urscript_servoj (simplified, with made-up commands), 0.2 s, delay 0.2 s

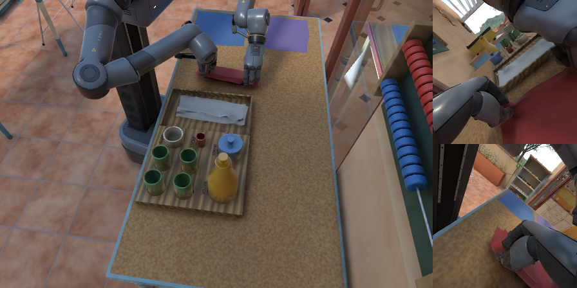R joints 17 69 -34 140 90 -68 -45, 340 -115 30, -1 0 -100, -25 97 0, 0, tips 22 39 123, 24 55 123, 6 50 120, -13 40 67. L joints 78 45 -94 109 65 -23 17, 510 -89 31, 5 -13 -99, -26 95 -14, 0, tips 23 -40 123, 24 -57 124, 6 -49 120, -13 -40 67. Torso joints 598. Base. Camera 736 -952 836, -22 54 -81, 92 39 0
right: servoj([0.2966, 1.1962, -0.6009, 2.4437, 1.5783, -1.1788, -0.7909])
right: rq_move(255)
right: set_thumb([0.022, 0.039, 0.123])
right: set_index([0.024, 0.055, 0.123])
right: set_middle([0.006, 0.050, 0.120])
right: set_ring([-0.013, 0.040, 0.067])
left: servoj([1.3538, 0.7899, -1.6423, 1.9006, 1.1323, -0.4001, 0.2979])
left: rq_move(255)
left: set_thumb([0.023, -0.040, 0.123])
left: set_index([0.024, -0.057, 0.124])
left: set_middle([0.006, -0.049, 0.120])
left: set_ring([-0.013, -0.040, 0.067])
set_torso([0.598])
set_base([0.000, 0.000, 0.0000])

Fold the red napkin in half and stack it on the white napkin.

right: servoj([0.3556, 1.2229, -0.5500, 2.4323, 1.7177, -1.2467, -0.7574])
right: set_thumb([0.022, 0.044, 0.122])
right: set_index([0.024, 0.050, 0.121])
right: set_middle([0.006, 0.049, 0.120])
left: servoj([1.5030, 0.8049, -1.6623, 1.9674, 1.2032, -0.5605, 0.3412])
left: rq_move(254)
left: set_thumb([0.023, -0.044, 0.122])
left: set_index([0.024, -0.051, 0.122])
left: set_middle([0.006, -0.049, 0.119])
set_base([0.000, 0.000, 0.0002])
